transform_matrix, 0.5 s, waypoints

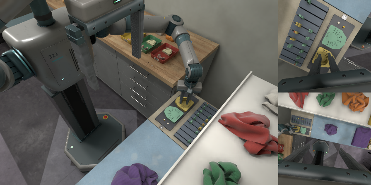R 520 -54 650, 0 0 -100, 0 -100 0, 128. L 559 407 66, 1 0 -100, -85 -53 -1, 28. Base. Camera 750 -243 914, -41 48 -77, 76 65 0
right matrix: 1.000 0.000 -0.002 0.520 0.000 -1.000 -0.002 -0.054 -0.002 0.002 -1.000 0.650; gripper: 0.128
left matrix: 0.529 -0.848 0.009 0.559 -0.848 -0.529 -0.003 0.407 0.007 -0.006 -1.000 0.066; gripper: 0.028
base: 0.000 0.000 0.000

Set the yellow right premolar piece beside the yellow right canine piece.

right matrix: 1.000 -0.001 -0.001 0.521 -0.001 -1.000 0.000 -0.055 -0.001 0.000 -1.000 0.650
left matrix: -0.072 -0.992 0.101 0.717 -0.997 0.072 -0.007 0.322 -0.001 -0.101 -0.995 0.063
